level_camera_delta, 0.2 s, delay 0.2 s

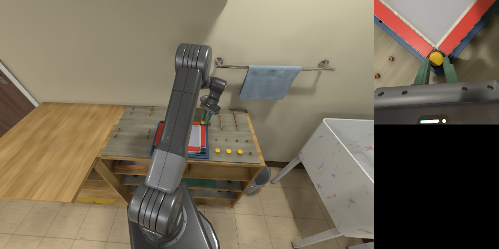R 104 638 647, -29 92 -27, -66 1 75, 24. Base. Camera 1486, 0 72 69, 100 0 0

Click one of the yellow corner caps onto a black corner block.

R499511500500500500476 B500500500
